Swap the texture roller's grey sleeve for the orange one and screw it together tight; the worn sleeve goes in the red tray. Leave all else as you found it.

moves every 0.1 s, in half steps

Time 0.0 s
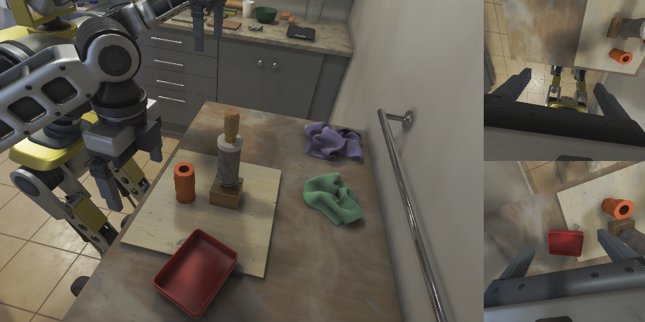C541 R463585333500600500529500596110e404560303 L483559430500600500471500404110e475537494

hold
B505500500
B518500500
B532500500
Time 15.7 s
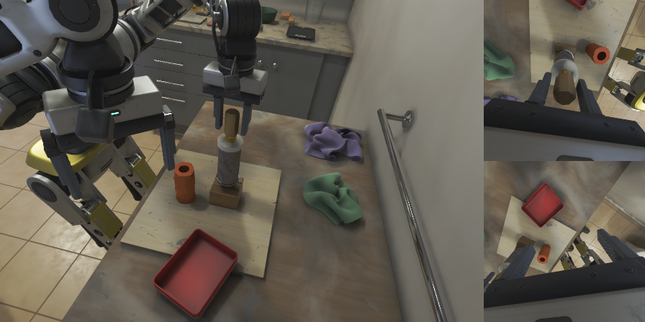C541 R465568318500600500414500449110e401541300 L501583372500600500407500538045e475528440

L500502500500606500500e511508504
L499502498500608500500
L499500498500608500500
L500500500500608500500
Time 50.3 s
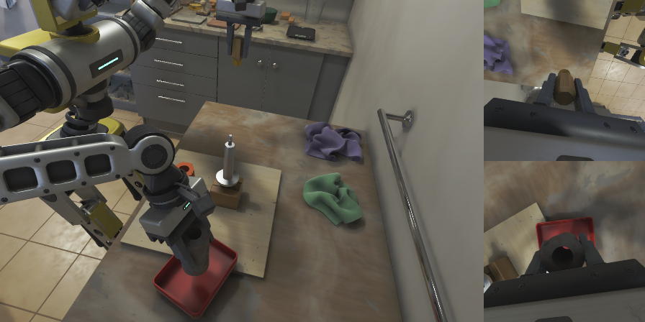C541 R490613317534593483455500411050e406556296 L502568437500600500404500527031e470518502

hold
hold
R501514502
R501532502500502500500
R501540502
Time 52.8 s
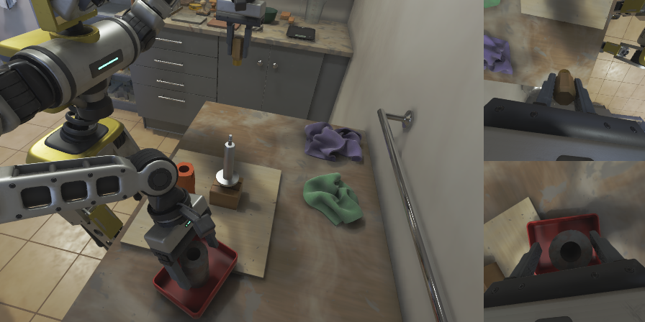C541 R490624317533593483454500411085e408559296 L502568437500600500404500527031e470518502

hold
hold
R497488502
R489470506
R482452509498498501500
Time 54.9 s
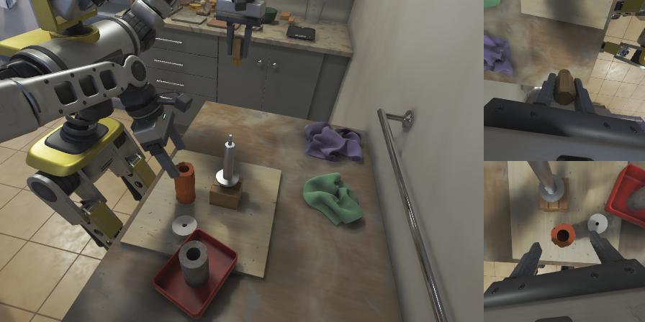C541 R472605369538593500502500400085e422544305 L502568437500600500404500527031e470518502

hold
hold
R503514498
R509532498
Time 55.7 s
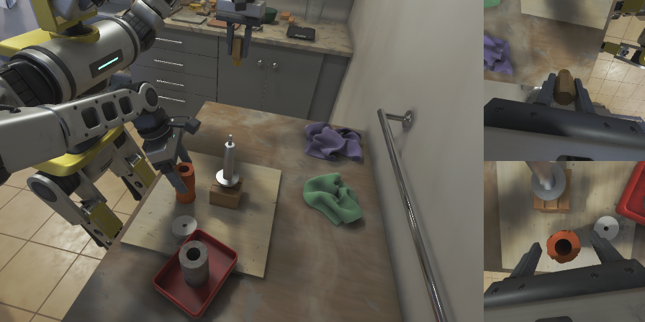C541 R476620370537593501503500400085e428550305 L502568437500600500404500527031e470518502

R508530501
R506520501
R502510499
hold
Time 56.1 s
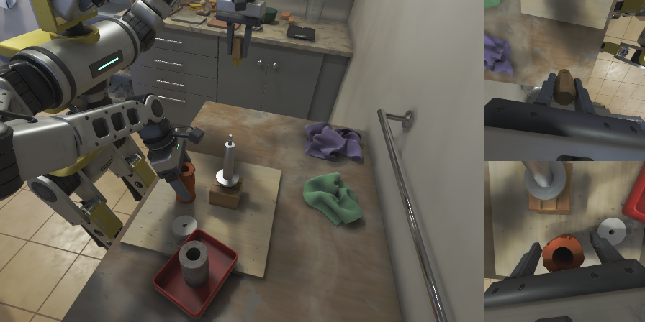C541 R478624370538593501504500400085e430553306 L502568437500600500404500527031e470518502

hold
hold
R500500500500500500460
R500500500500500500460
R500500500500500500460
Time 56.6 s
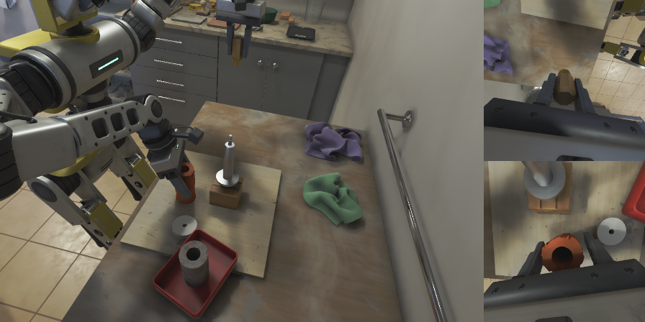C541 R477624370538593501504500400067e430553306 L502568437500600500404500527031e470518502

hold
hold
hold
R500490500
R500472500
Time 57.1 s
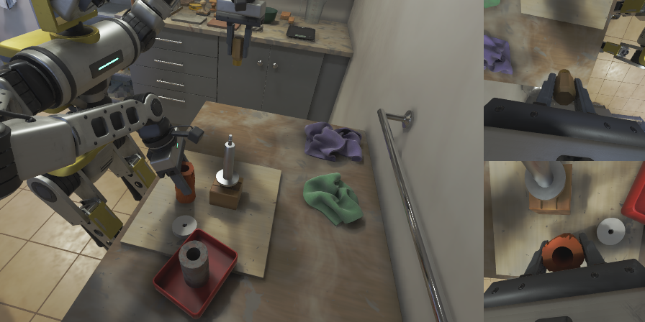C541 R477624370538593501504500400051e430552306 L502568437500600500404500527031e470518502

R503446500
R508420501
R514402502e479452506
R520396502e483452511
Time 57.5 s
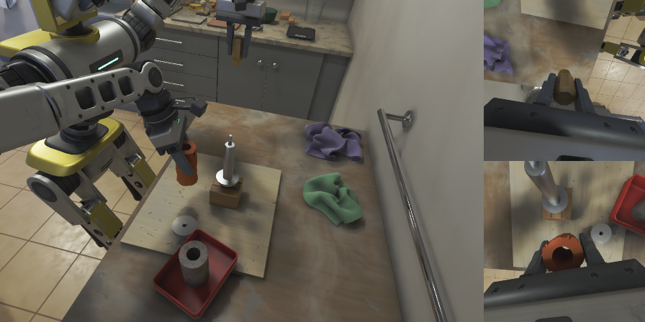C541 R480605370538593501504500400051e426545306 L502568437500600500404500527031e470518502

R524396502e490460513
R527396502500498500500e494462515
R527398502e498462520
R525404503e502466522
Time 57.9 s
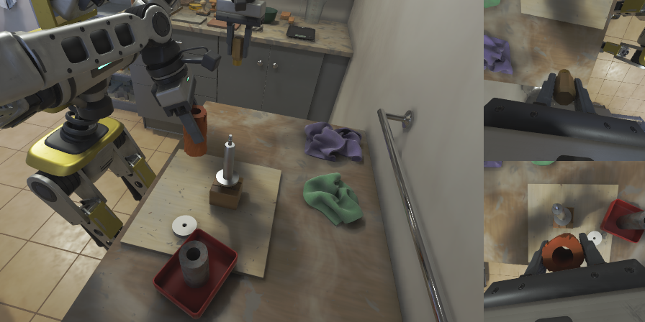C541 R485582371537593502505500400051e424536310 L502568437500600500404500527031e470518502

R522420503500500500500e503472520
R517440502
R511462501
hold
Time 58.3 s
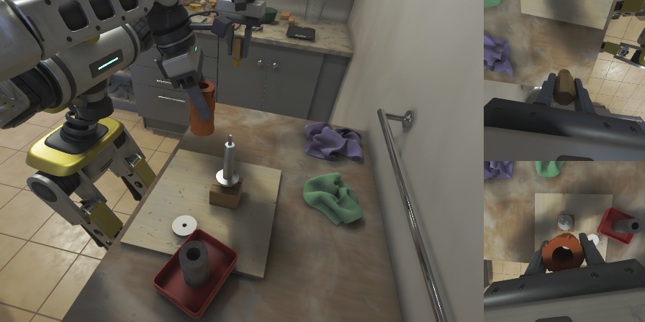C541 R488571371537593502505500400051e425532313 L502568437500600500404500527031e470518502

hold
hold
hold
R516500501
R531500501
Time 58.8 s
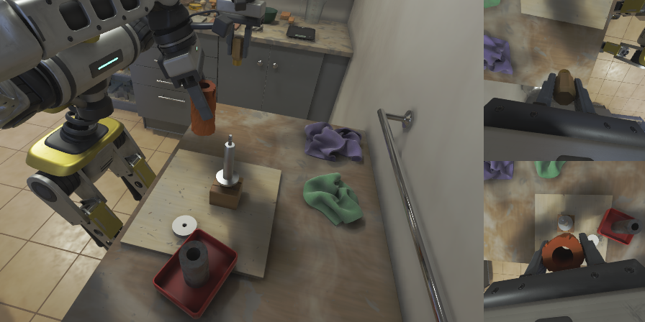C541 R489571371537593502504500400051e426532314 L502568437500600500404500527031e470518502

R544502504
R548502506
R544502504
R537506502
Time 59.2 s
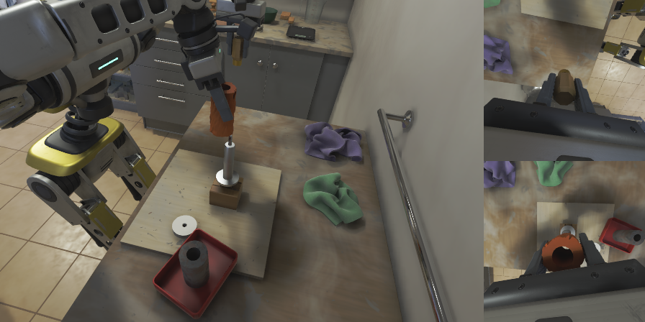C541 R499572372537593502504500400051e432532318 L502568437500600500404500527031e470518502

R524512502
R514518502
R506524501
R500528500
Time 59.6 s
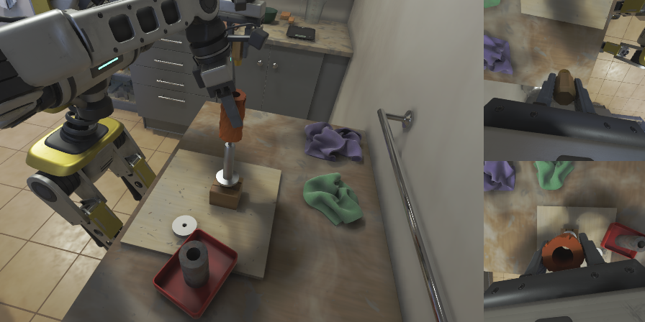C541 R503576372537593501504500400051e435534318 L502568437500600500404500527031e470518502

R497524500
R498516501
R500506500
hold
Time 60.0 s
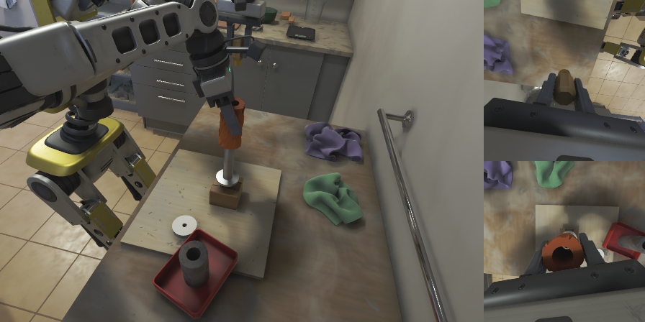C541 R503580372537593502504500400051e435535317 L502568437500600500404500527031e470518502

hold
R500500500
R501502502
R501504502
R500506500
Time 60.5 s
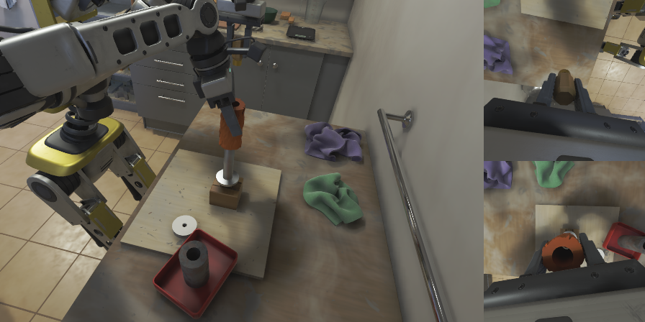C541 R503580372537593502504500400051e435536318 L502568437500600500404500527031e470518502

R500508500
R500508500
R500508500
R500506500
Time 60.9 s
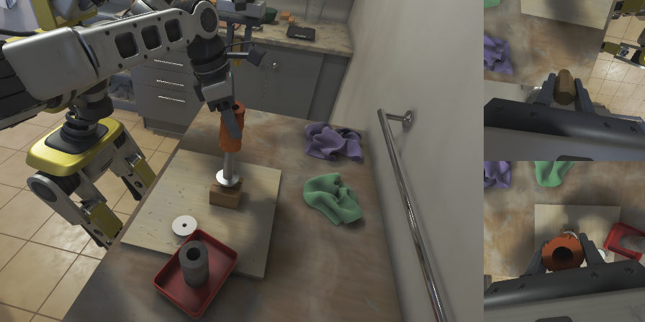C541 R503582372537593502504500400051e435536317 L502568437500600500404500527031e470518502

R500504500
R500502500
hold
hold
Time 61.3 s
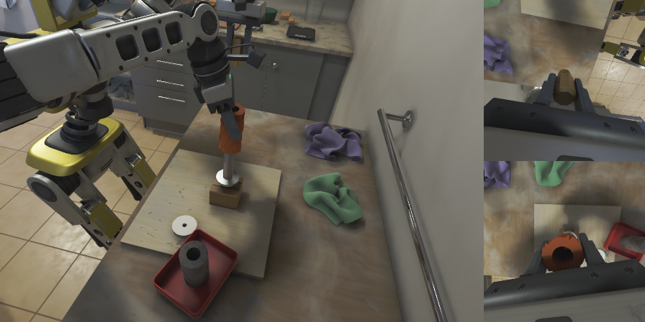C541 R503583372537593501504500400051e436537317 L502568437500600500404500527031e470518502

R500514500
R500530500e500506497
R500548500e504512495
R498558501e507520492
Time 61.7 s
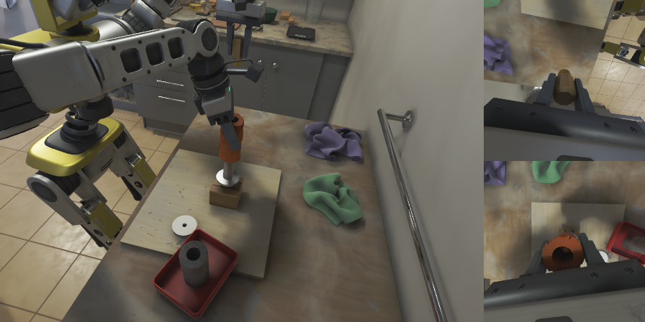C541 R504591372537593501504500400051e436538317 L502568437500600500404500527031e470518502

R498560501e508522494
R500556500e509522495
R500546500e508516497
R500536500
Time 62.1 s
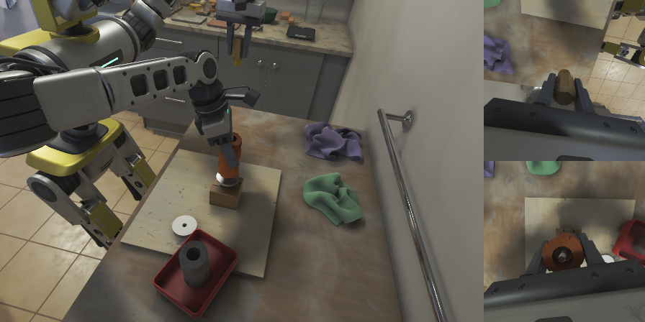C541 R503602372537593501504500400051e438543316 L502568437500600500404500527031e470518502

R500526500
R498516501
R500508500
R500502500
hold
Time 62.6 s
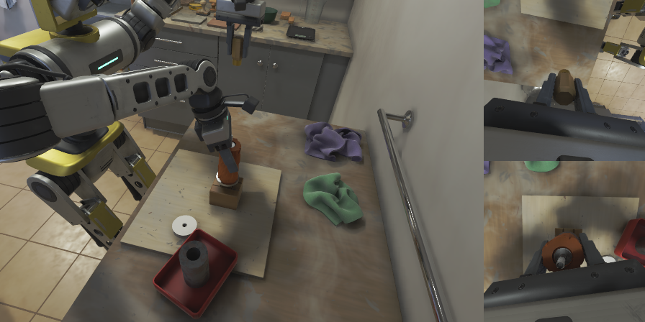C541 R503605372537593501504500400051e439544315 L502568437500600500404500527031e470518502

hold
R500502500500500500531
hold
hold
hold
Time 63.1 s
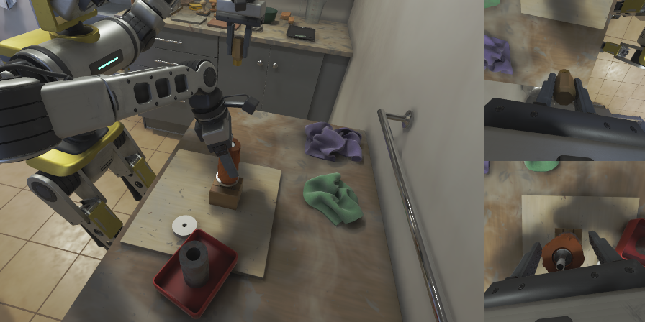C541 R503606372537593501504500400082e439544315 L502568437500600500404500527031e470518502

R492494499
R476484498
R456474496501508502500
R437468491501522507500
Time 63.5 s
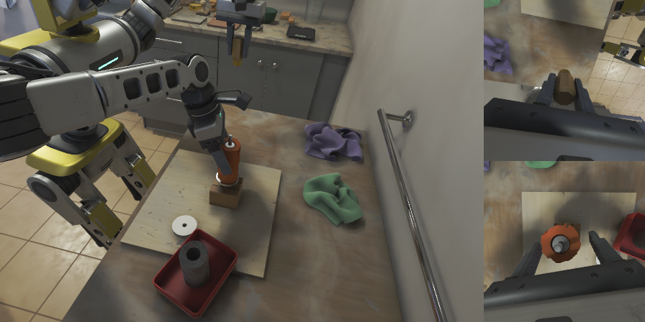C541 R498603372537593501502500400082e436543314 L502568437500600500404500527031e470518502

R436472479500536510500
R446482466501544512500
R458496456504548515500e473488488
R469512448504550515500
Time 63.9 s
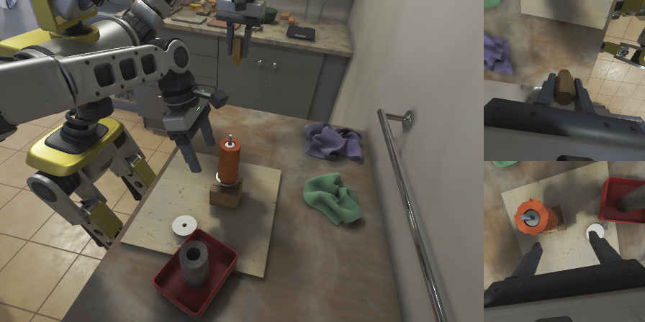C541 R486599365528596492471501404082e429539311 L502568437500600500404500527031e470518502

R479522448505552514500
R480530452507552515500
R481536456508552514500
R482542461510552513500
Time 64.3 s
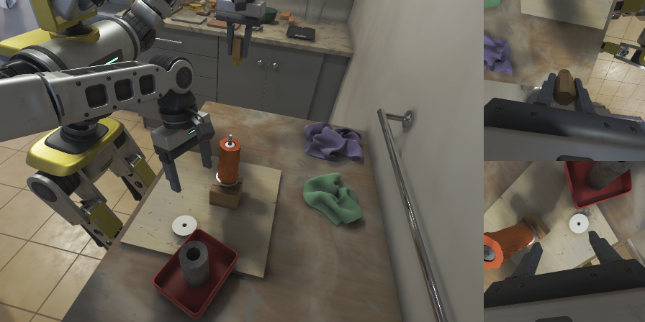C541 R481605355514599489436500423082e426542307 L502568437500600500404500527031e470518502

R485546464510552510500
R488550469510550510500e489520486
R492556476512548509500
R492558483512546506500
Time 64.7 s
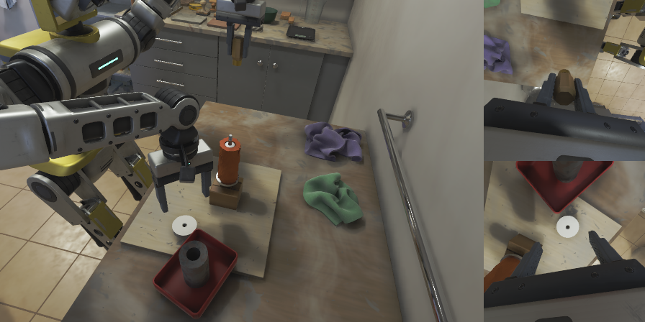C541 R479614348504600494414500449082e424548304 L502568437500600500404500527031e470518502

R494552489508538504500
R496538495507526502500
R498524501504514502500
R500510500
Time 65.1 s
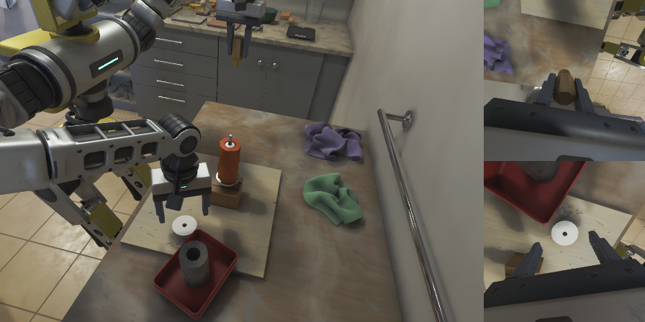C541 R478625346500600500404500473082e423552302 L502568437500600500404500527031e470518502

hold
hold
R500514500
R500530500
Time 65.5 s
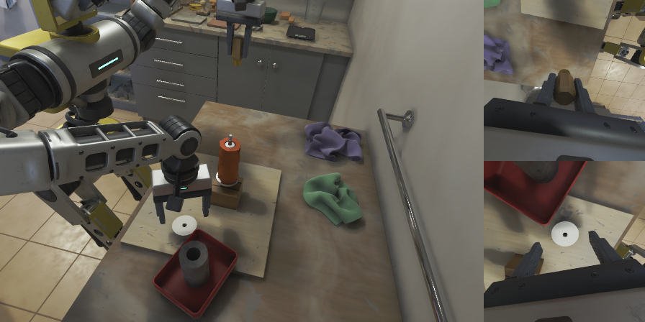C541 R478626346500600500404500473082e424553302 L502568437500600500404500527031e470518502

R500540500
R499538498
R499530498
R500520500
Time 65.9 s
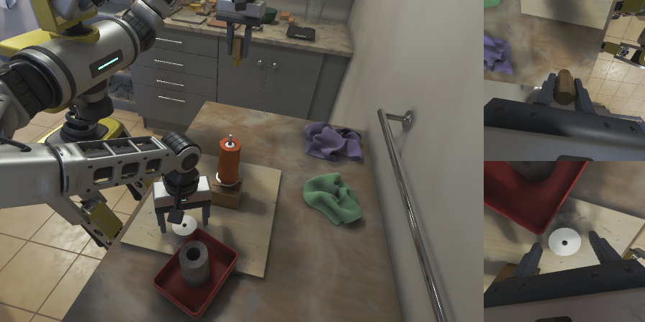C541 R478634346500600500404500473082e425556302 L502568437500600500404500527031e470518502

R500510503
hold
R500500500
hold
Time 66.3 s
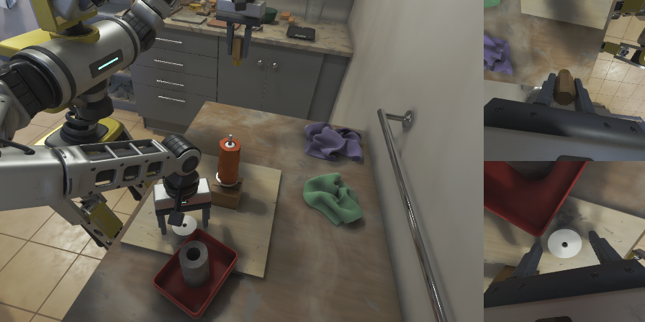C541 R478636346500600500404500473082e426557302 L502568437500600500404500527031e470518502

R500500500500500500464
hold
hold
hold
R500498500
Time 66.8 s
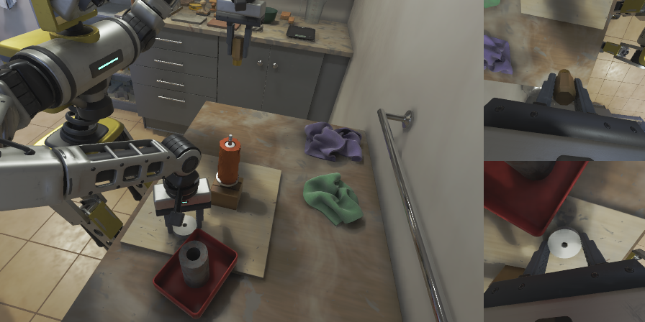C541 R478636346500600500404500473054e426557302 L502568437500600500404500527031e470518502

R500484500
R501464502502500499490e490478500
R505438506500496500500
R510418510500492500500
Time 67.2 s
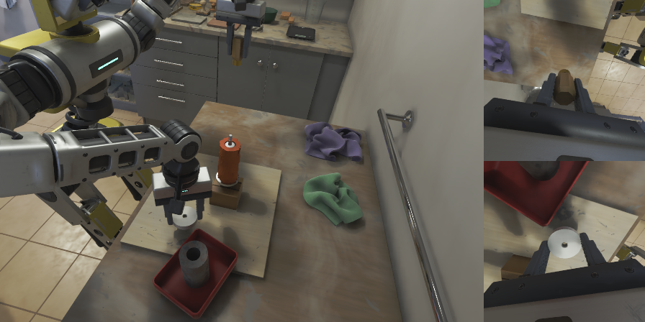C541 R478625347500600500404500471053e425553303 L502568437500600500404500527031e470518502

R516408518500490500500
R518404524500490500500
R522402528500488500500
R527404532500488500500
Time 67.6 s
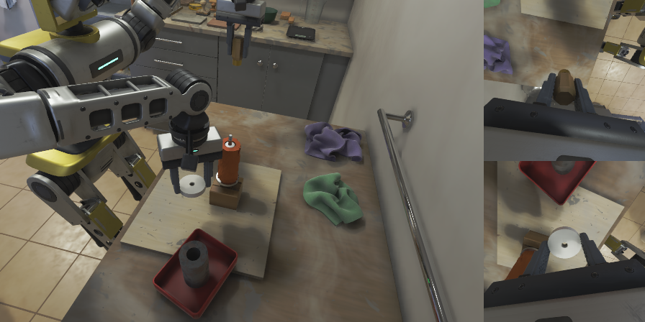C541 R483604353500600500407500463053e426545306 L502568437500600500404500527031e470518502

R530408532498488501500
R533412535500486500500e528456542
R532422538500488500500
R532436538500490500500
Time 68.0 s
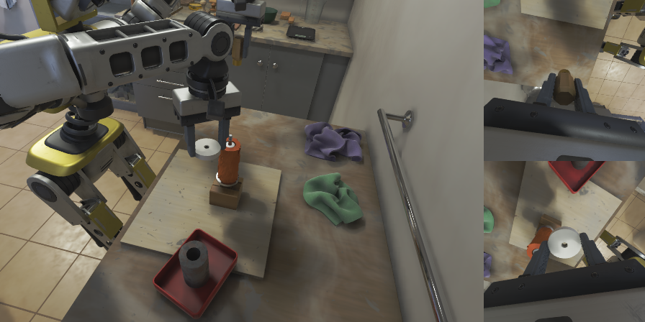C541 R490586361500600500411500454053e432536315 L502568437500600500404500527031e470518502

R535456539500492500500
R535470539500494500500
R534482537500494500500
R531492534502496499500
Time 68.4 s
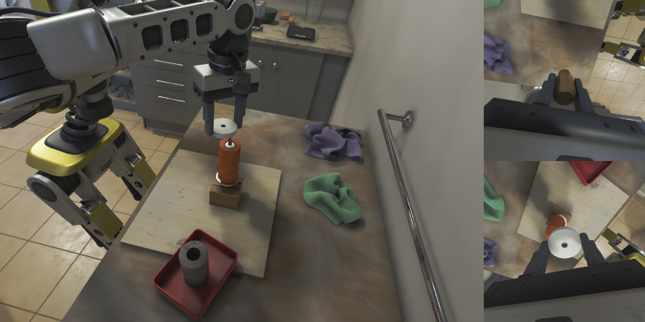C541 R497580369499600500413499450053e440533324 L502568437500600500404500527031e470518502

R525506526
R516516518500498500500
R509518508
R504516502
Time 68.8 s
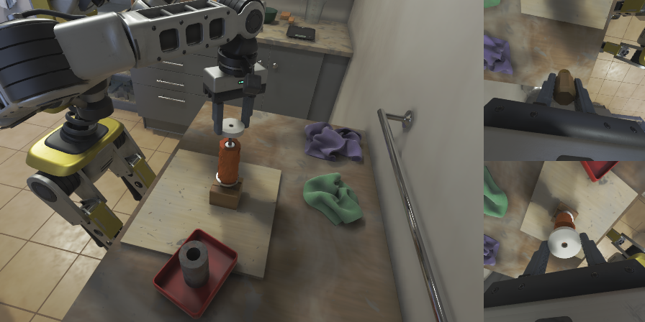C541 R501583372499600500414500449053e444534328 L502568437500600500404500527031e470518502

R500510500
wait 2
R500500500
R500504500
R500508500
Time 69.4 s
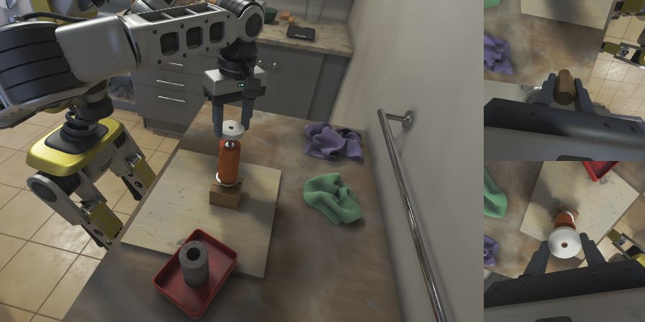C541 R501584372499600500414500449053e444534328 L502568437500600500404500527031e470518502

R499510498
R499510498
R502510499
R502510499
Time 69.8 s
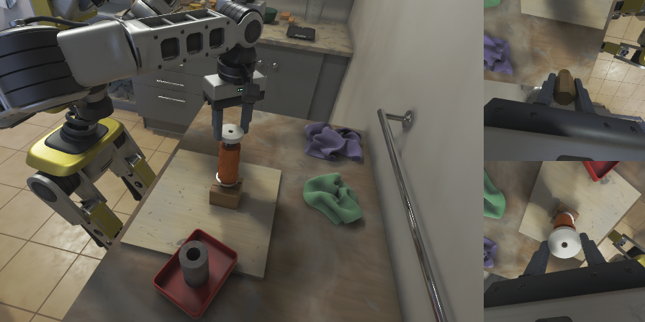C541 R501586372500600500414500449053e444535327 L502568437500600500404500527031e470518502

R500510500
R498510501
R498512501
R500512500
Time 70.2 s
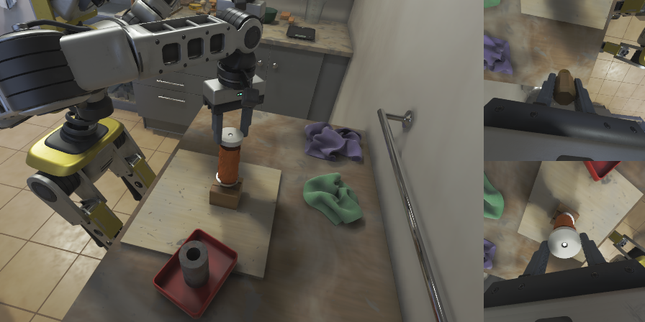C541 R500589372499600500414500449053e445536327 L502568437500600500404500527031e470518502

R500510497
R499510498
R500510500
R500508500
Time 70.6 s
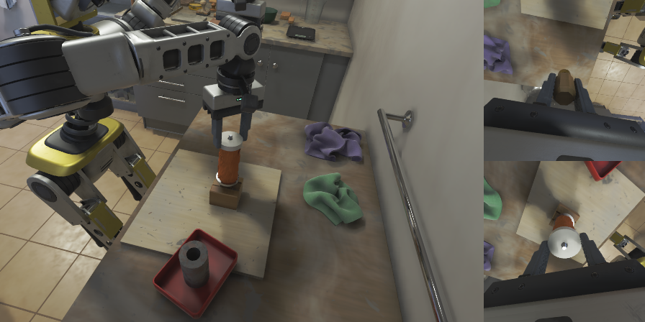C541 R500591372499600500414500449053e445537326 L502568437500600500404500527031e470518502

R500504500
R500502500
hold
hold
R500500500500500500522
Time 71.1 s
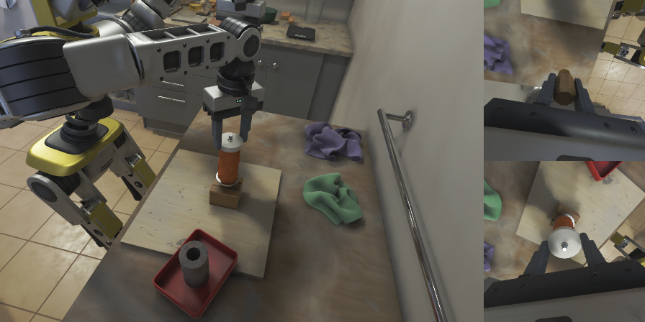C541 R500592372500600500414500449053e445537326 L502568437500600500404500527031e470518502

hold
hold
hold
R500492500
R500476500
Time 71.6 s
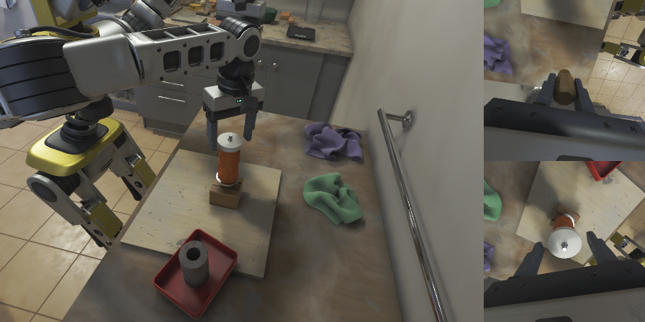C541 R500591372500600500414500449075e445537326 L502568437500600500404500527031e470518502

R499462498 L500500490
R496456495 L500500474
R491456485 L499502450500498500500
R485460474 L499504424500496500500
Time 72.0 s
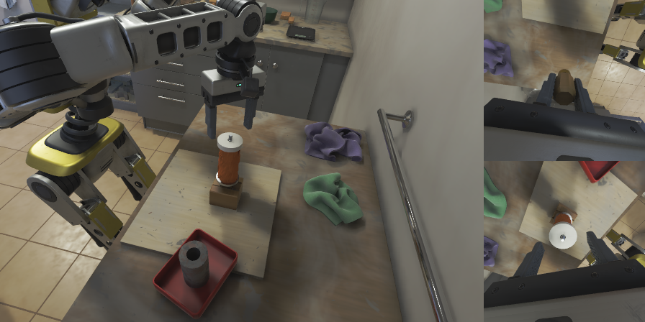C541 R499582370500600500414500449075e443534326 L502568432500600500404500527031e471517496

R475466461 L498504406500494500500
R468472452 L497504398500494500500
R461476439 L497504396499494498500
R455478426e442498451 L497506396499494498500
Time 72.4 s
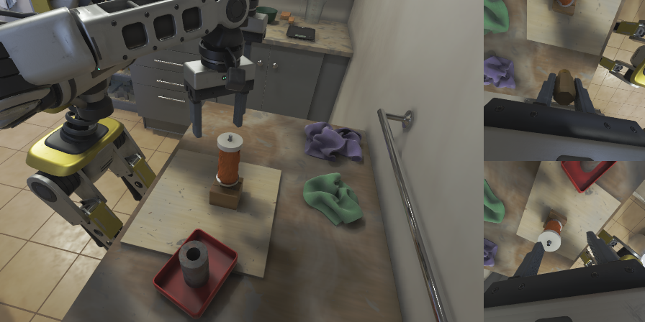C541 R493575360500600500414500449075e435533319 L501569410500600501403500522031e475515476

R450482420 L496506397499494498500
R448484417500500500500 L495508400498494501500
R448486417 L496508407498496501500
R446486415 L498510416499496498500
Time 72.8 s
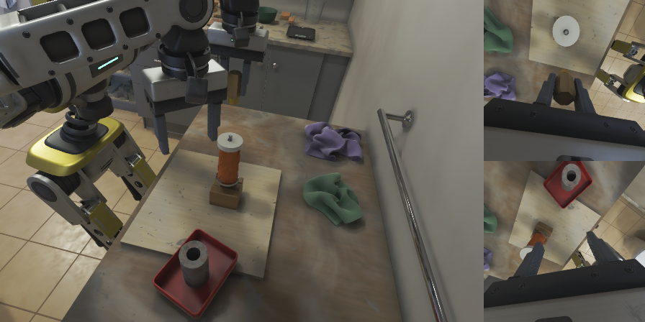C541 R481572342500600501414501449075e420535308 L500571388499600500402499518031e475519455

R446488418 L499512427499496498500
R450490422 L501516439
R456490430 L500520454500498500500
R463490443e456510486 L499524470
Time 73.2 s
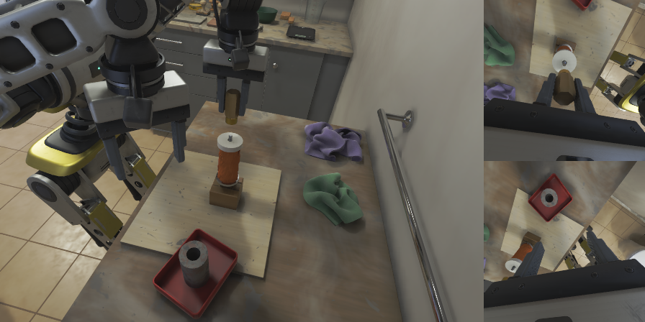C541 R471570326500600500414500449075e407541301 L500574375500600500401500517031e474525441

R472492458e465500494 L501524484
R481494472e476498498 L501520494
R488498484e486498498 L502512499
R495500494 L501504502
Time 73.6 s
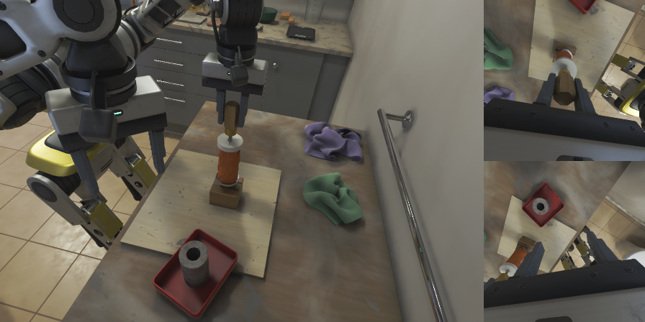C541 R466568318500600500414500449075e401541300 L500578372500600500401500516031e474527439

hold
hold
hold
L500502500
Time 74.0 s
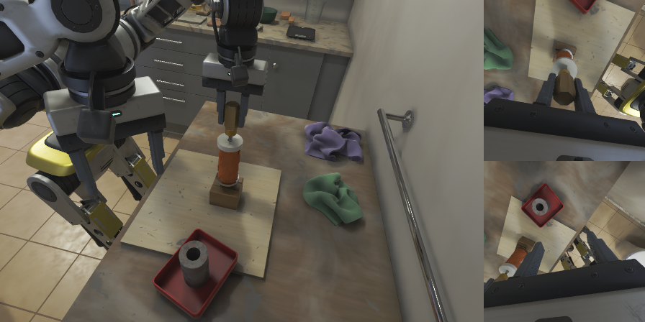C541 R466568317500600500414500449075e401541300 L500579372500600500401500516031e474527439

L500506500
L500508500
L502508499
L502510499
